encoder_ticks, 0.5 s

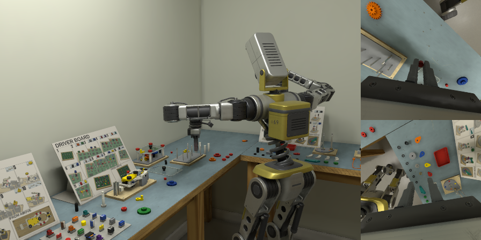R joints 100 75 -71 111 -76 116 18, 353 -352 321, 0 0 -100, 38 -92 0, 33. L joints 88 66 -97 122 -95 82 112, 363 258 124, 0 -1 -100, -82 57 0, 13. Torso joints 445. Base. Camera -1186 1163 629, 87 -46 -19, -47 -88 -2
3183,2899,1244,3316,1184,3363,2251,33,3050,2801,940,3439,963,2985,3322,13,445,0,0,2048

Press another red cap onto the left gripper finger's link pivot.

3183,2898,1244,3316,1184,3363,2251,33,3027,3013,969,3339,979,2982,3332,0,445,0,0,2048
